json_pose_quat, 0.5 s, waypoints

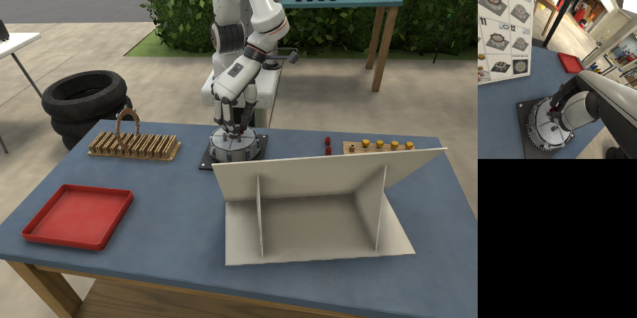R 548 131 115, 0 0 -100, 70 -71 0, 8, tips 22 52 176, 34 83 178, 9 80 178, -15 61 80, -31 59 72. Base. Camera 1304 316 636, -75 -19 -64, -19 98 -7
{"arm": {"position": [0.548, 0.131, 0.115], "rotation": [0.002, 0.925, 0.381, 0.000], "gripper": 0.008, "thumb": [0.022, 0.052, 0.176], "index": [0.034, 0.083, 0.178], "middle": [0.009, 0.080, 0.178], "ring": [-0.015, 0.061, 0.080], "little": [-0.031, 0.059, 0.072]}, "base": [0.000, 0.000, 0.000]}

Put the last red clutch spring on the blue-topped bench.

{"arm": {"position": [0.558, 0.184, 0.133], "gripper": 0.000, "thumb": [0.024, 0.062, 0.173], "index": [0.033, 0.077, 0.176], "middle": [0.009, 0.076, 0.177], "ring": [-0.014, 0.061, 0.080], "little": [-0.030, 0.059, 0.072]}}
